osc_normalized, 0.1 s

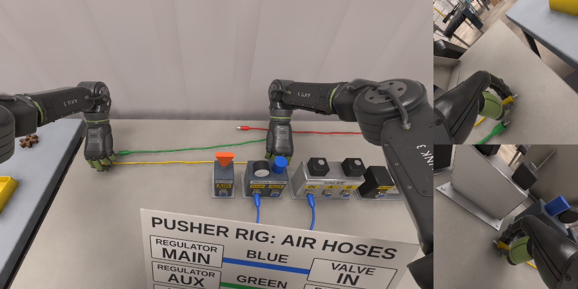R 470 -208 16, -6 1 -100, -100 4 6, 10, tips 15 32 124, 23 57 125, 6 58 125, -10 40 62, -21 40 56. L 480 348 15, 3 0 -100, 100 -3 3, 10, tips 15 -34 124, 24 -60 125, 6 -59 125, -10 -40 61, -21 -40 55. Base. Camera 99 -1 599, 61 -1 -80, -2 -100 0

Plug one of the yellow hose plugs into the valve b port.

[-0.001, 0.005, 0.007, 0.000, 0.000, 0.000, 1.00, 0.000, 0.000, 0.000, 0.000, 0.000, 0.000, 0.000, 0.000, 0.000, 0.000, 0.000, -0.006, -0.004, -0.001, -0.011, 0.000, 0.000, 0.010, 0.000, 0.000, 0.000, 1.00, 0.000, 0.000, 0.000, 0.000, 0.000, 0.000, 0.000, 0.000, 0.000, 0.000, 0.000, 0.000, 0.000, 0.000, 0.000, 0.000, 0.000, 0.000]
